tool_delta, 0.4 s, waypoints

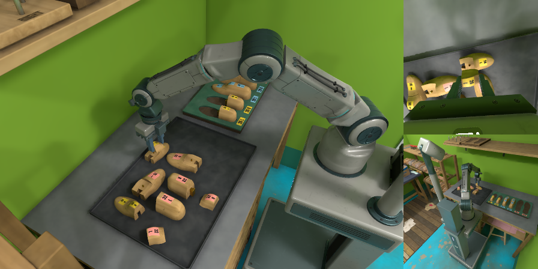R -162 712 665, 0 100 0, 59 0 81, 38. Base. Camera 802, 0 71 71, 100 0 0

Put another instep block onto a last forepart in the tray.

R518492519500500489497 B500500500
